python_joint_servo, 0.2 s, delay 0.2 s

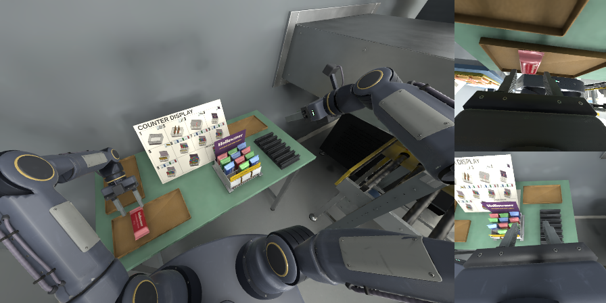R joints -1 -15 -21 98 8 56 -50, 414 -375 1217, 67 22 -71, 33 -94 1, 52. L joints 10 44 -7 84 -9 92 11, 375 283 922, -68 -20 -71, 29 -96 0, 56. Torso joints 522. Base. Camera 47 -22 1534, 64 -18 -75, -27 -96 0
right.servo_j([-0.021, -0.268, -0.367, 1.712, 0.144, 0.979, -0.879])
right.gripper.move(0.052)
left.servo_j([0.169, 0.769, -0.120, 1.473, -0.160, 1.611, 0.200])
left.gripper.move(0.056)
torso.move(0.522)
base.move(0.000, 0.000, 0.000)

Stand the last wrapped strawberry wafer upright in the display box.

left.servo_j([0.195, 0.837, -0.125, 1.470, -0.166, 1.535, 0.185])
